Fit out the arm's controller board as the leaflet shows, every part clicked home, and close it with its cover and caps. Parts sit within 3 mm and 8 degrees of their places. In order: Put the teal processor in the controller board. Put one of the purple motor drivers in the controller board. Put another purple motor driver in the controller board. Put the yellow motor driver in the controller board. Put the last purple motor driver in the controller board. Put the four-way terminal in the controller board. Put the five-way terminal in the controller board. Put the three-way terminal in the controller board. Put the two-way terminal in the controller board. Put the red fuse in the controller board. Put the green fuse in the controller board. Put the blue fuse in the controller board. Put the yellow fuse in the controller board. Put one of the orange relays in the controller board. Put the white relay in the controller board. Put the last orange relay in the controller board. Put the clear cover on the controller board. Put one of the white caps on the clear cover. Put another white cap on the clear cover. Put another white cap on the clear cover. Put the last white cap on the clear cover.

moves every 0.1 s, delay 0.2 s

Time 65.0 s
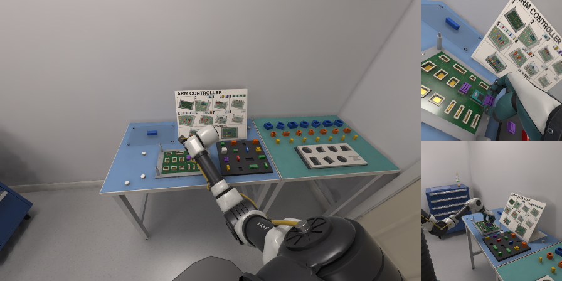C542 R493651393499600500489500599021t515527624i523563625m507563625r490542556l478542551e527624298 E464540

R463497500
R464497499501500500500
R470501499
R480507499
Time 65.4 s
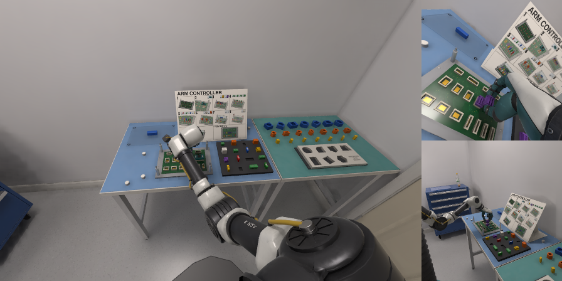C542 R478651394499600500489500599021t515527624i523563625m507563625r490543556l478542551e513621298 E464540

R489511499
R496512499
R499509499
R500506499
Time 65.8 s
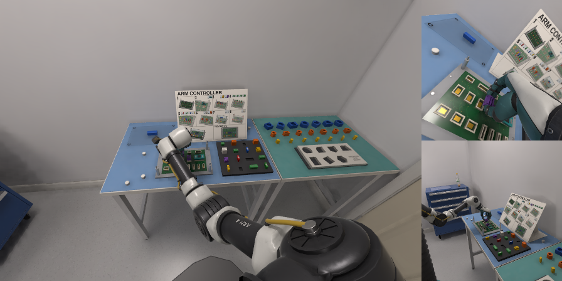C542 R469654394499600500489500599021t515527624i523563625m507563625r490543556l478542551e506618298 E464540

R500502499
R500500499
hold
hold
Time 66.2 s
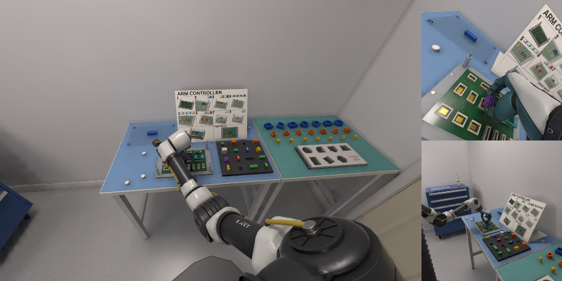C542 R468658394499600500489500599021t515527624i523563625m507563625r490543556l478542551e506618298 E464540

hold
hold
hold
R501498498
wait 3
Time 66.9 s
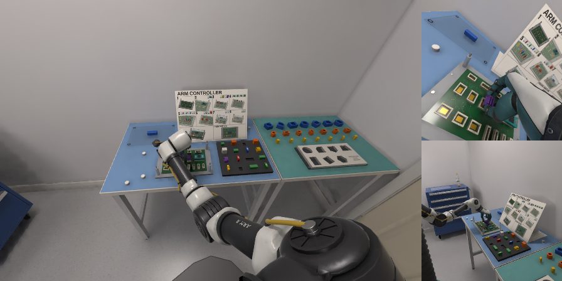C542 R468658394499600500489500599021t515527624i523563625m507563625r490543556l478542551e506619298 E464540

hold
R499499498
R498500498500501500500
R498501498
R499500498
R499500498
hold
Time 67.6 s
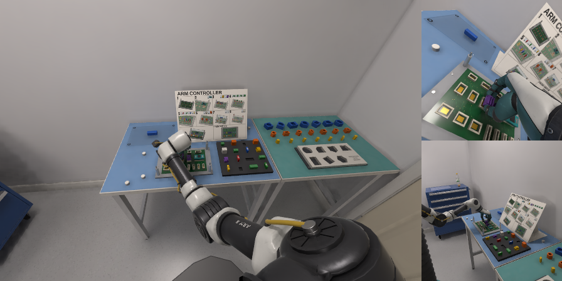C542 R468658394499600500490500599021t515527624i523563625m507563625r490543556l478542551e506619298 E464540

R500499498
hold
R500500498
hold
R500500499
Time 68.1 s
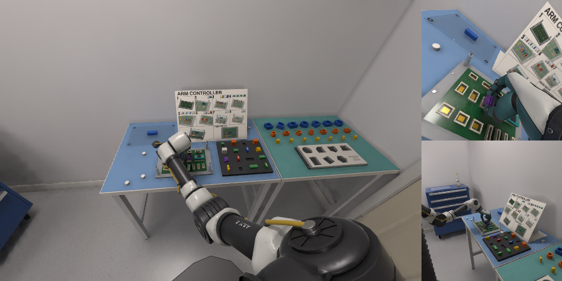C542 R468659394499600500490500599021t515527624i523563625m507563625r490543556l478542551e506619297 E464540

R500501499
hold
R500501499
hold
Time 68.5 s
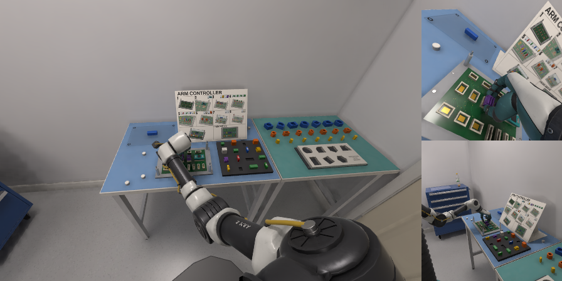C542 R468660394498600500490500599021t515527624i523563625m507563625r490543556l478542551e506619297 E464540

R500498499
hold
hold
hold
hold
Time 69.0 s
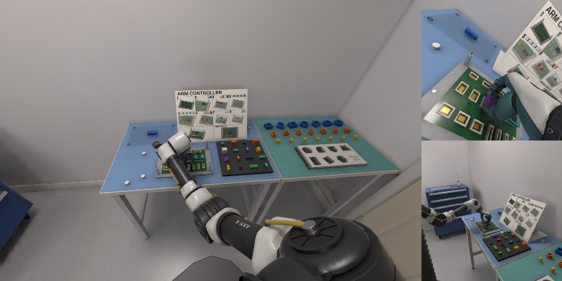C542 R468660394499600500490500599021t515527624i523563625m507563625r490543556l478542551e506619297 E464540

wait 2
R500500499t503534486i499483494m499483493
R500503499t504535485m499483492
R500506499
R499507499t504536485m498482492
R499507498500500500500
R500508498
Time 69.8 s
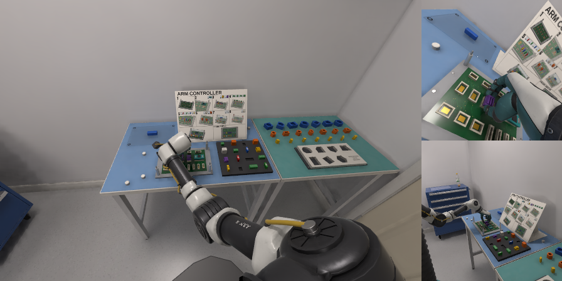C542 R468660395498600501490499599021t515527624i525562625m507562625r490543556l478542551e506619298 E464540

R500507499
R500508499
R500508499
R500509499
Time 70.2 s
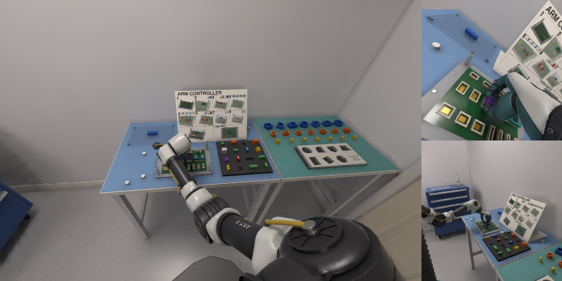C542 R467661395498600501490499599018t514528624i524558624m506563626r490543556l478542551e506619298 E464540

hold
R500507499
R500508499
hold
R500509499
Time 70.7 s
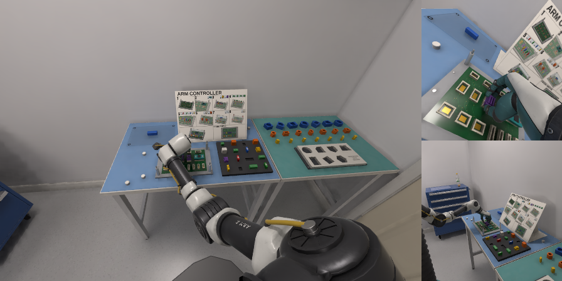C542 R467662395498600501490499599018t514528624i524558624m506563625r490543556l478542551e506619298 E464540

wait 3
R500510499
hold
hold
R500507499
R501504499
R500501499
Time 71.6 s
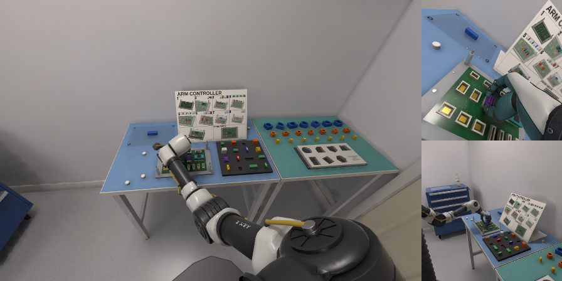C542 R467662395498600502490498599018t514528624i524558624m505563625r490543556l478542551e506619299 E464540

R500499499
R500497499
R500495499
hold
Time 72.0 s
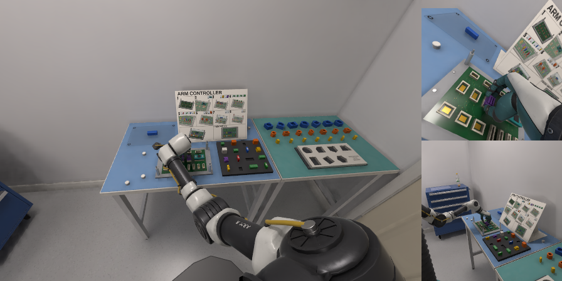C542 R468661394498600501490499599018t514528624i525558624m506563626r490543556l478542551e506619297 E464540

Ri496486494m500481491
hold
hold
R500498498
